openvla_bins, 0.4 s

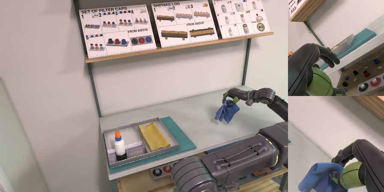R 488 39 1090, -26 58 77, -53 -76 39, 0, tips 16 42 123, 23 55 125, 6 55 124, -10 43 56, -22 42 51. L 214 360 864, -21 41 89, 34 88 -32, 52, tips 15 -13 124, 23 -80 125, 6 -81 125, -10 -40 66, -21 -39 60. Base. Camera 699, -9 -91 -41

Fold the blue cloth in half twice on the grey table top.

129 120 127 127 124 125 0 128 128 128 128 128 128 128 128 128 128 128 128 128 128 128 128 128 128 128 128 128 139 128 128 128 128 128 128 128 128 128 128 128 128 128 128 128 128 128 128
